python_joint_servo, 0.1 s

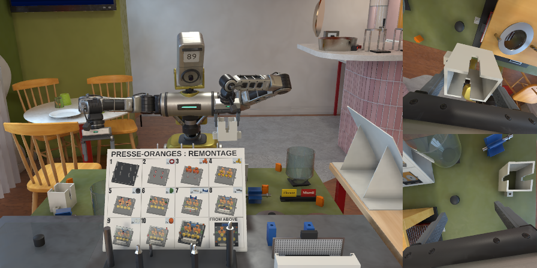R joints 105 65 -93 93 94 -87 22, 494 -355 196, 23 7 -97, 11 -99 -4, 100. L joints 129 49 -103 114 137 -102 69, 294 181 275, -31 -1 -95, 4 -100 -1, 86. Torso joints 255. Base. Camera 1909 116 762, -95 -3 -31, -3 100 -2
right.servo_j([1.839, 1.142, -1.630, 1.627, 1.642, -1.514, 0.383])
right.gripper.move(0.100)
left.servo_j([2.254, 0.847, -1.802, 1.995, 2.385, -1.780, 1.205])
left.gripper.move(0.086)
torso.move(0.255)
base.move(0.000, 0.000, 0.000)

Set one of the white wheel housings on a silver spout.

right.servo_j([1.789, 1.151, -1.638, 1.464, 1.598, -1.448, 0.280])
right.gripper.move(0.103)
left.servo_j([2.225, 0.642, -1.766, 1.786, 2.409, -1.795, 1.187])
left.gripper.move(0.077)
